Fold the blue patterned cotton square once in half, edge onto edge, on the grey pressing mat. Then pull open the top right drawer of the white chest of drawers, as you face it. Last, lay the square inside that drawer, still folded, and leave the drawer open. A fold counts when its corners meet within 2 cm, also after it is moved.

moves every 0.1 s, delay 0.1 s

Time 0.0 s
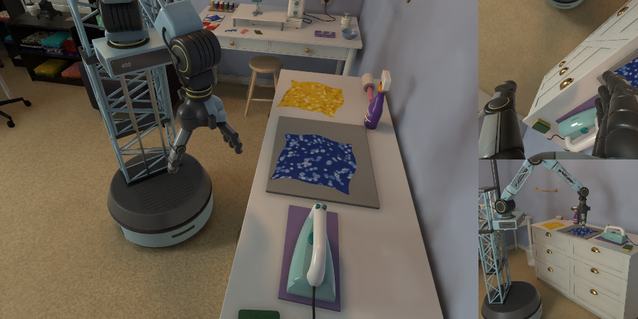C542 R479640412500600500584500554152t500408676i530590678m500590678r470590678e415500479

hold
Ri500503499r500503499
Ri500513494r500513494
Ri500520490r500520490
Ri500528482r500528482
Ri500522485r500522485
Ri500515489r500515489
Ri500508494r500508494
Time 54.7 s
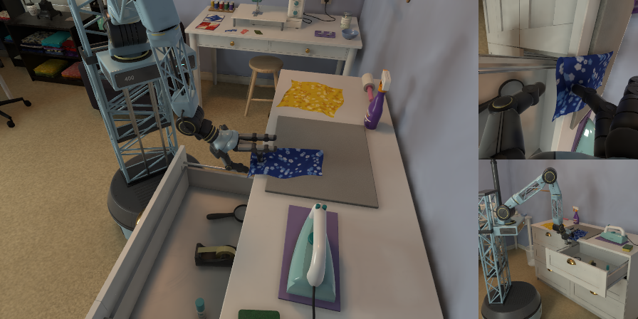C542 R512696462574567495566425495050t500463676i530624657m500537679r470625657e440536467

Rm500495499
hold
R500501500500500499500m500494499
R501502500499500494500
R503504500499500488500m500494499
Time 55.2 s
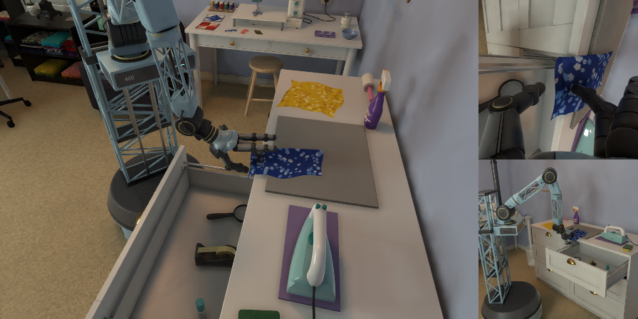C542 R513696462577564495564423496048t500463676i530624657m500535678r470625657e440538465

R505506499499500482500
R505506498499500481500t500502500m500498500
R503503498499500488500m500496500r500499501
R502500499t500500501m500500501r500500499
R503497500t500503500m500499500r500500499
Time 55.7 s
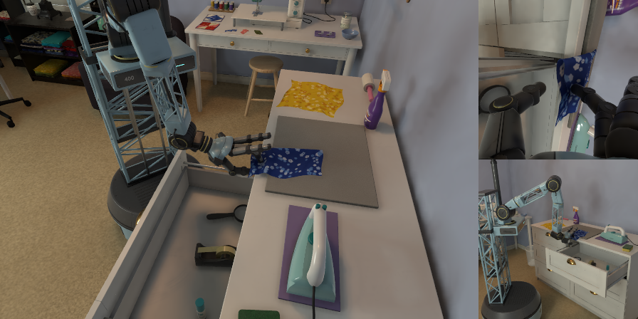C542 R515697462589546494546411497045t500465676i530624657m500533678r470624658e436551455

R502498500m500496499r500499500
R502497500t500501500m500499500r500501499
Rt500503500m500496500
R501497500t500505500m500496500
R501497499500500501500m500495500
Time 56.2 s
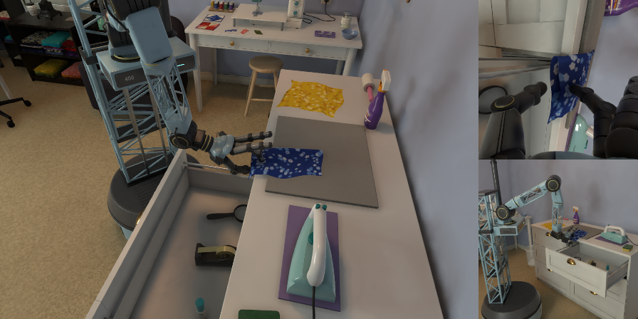C542 R516696462589546494546411497039t500468676i530624657m500530678r470625656e436550455

R501496500500500504500t500505500m500495500
R501495500501500507500t500505500m500495500
R500493500501500511500t500505500m500495500
R500491499501500513500t500505500m500495500
R502491501501500514500t500505500m500495500
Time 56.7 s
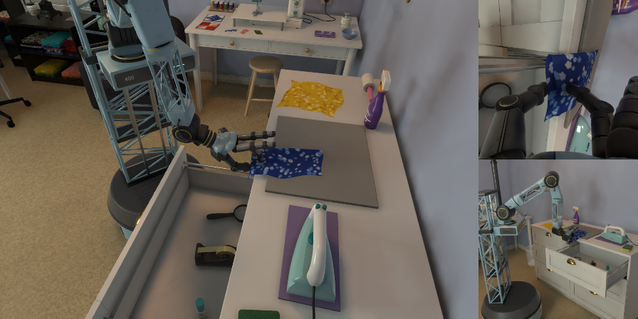C542 R516694462582558495558418496025t500475676i530624657m500523678r470625656e438540463

R503491500501500514500t500503499m500495498r500499501
R503491500501500514500t500507498i500496503m500490497r500497503
R501492499500500512500t500502500i500500499m500499500r500501500
R501496500500500507500t500503501i500501499m500498502r500501500
Rt500502501m500499502
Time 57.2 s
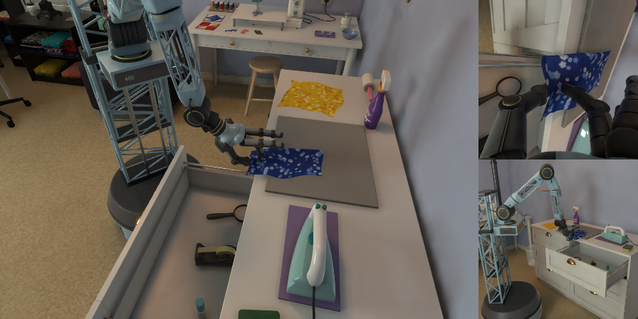C542 R517690462569573495572431495013t500480675i530622659m500516677r470624657e440529473

Rt500504501m500497501
Rt500505500m500495500
Rt500505500m500495500
Rt500505500m500494500
Rt500505500m500494500
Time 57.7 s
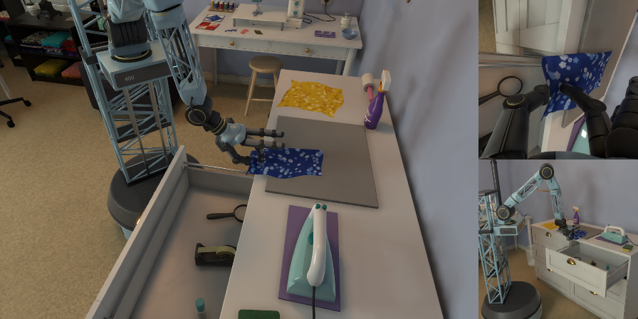C542 R517690462568573496573432495002t500486676i530625657m500511678r470624658e440528474

Rt500505500m500494500
Rt500505500m500494500
Rt500506499m500493499
Rt500505498m500492497
Rt500509496i500496504m500487494r500498501
Ri500494505r500496503
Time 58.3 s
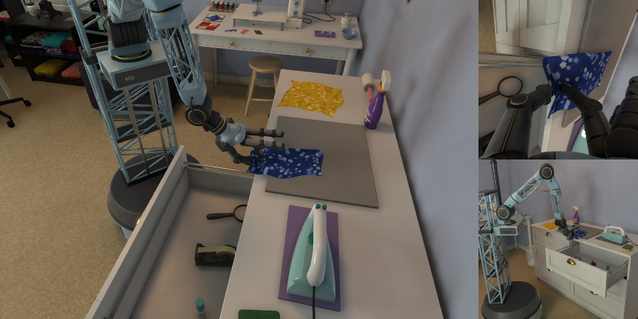C542 R517690462568573496573432495000t500487677i530625657m500509680r470624658e440528474

Ri500493506m500487494r500495504
Ri500494504
Ri500494504r500501499
Ri500495504
Ri500495504
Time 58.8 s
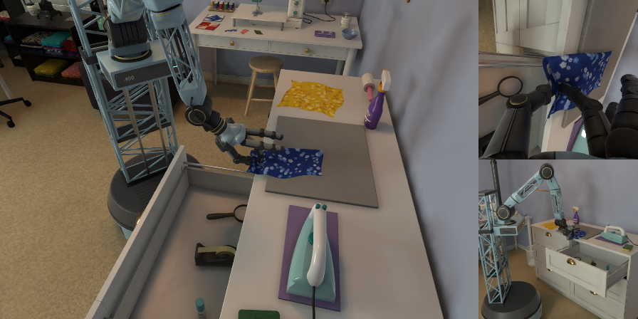C542 R517690462568573496573432495000t500487677i530615665m500509680r470614666e440528474

R500499500500500501500
R500497499500500502500i500498501
R501494500500500504500i500499500m500486494r500503498
R503489500500500507500i500499500m500487495
R504485500501500510500i500499501m500486494
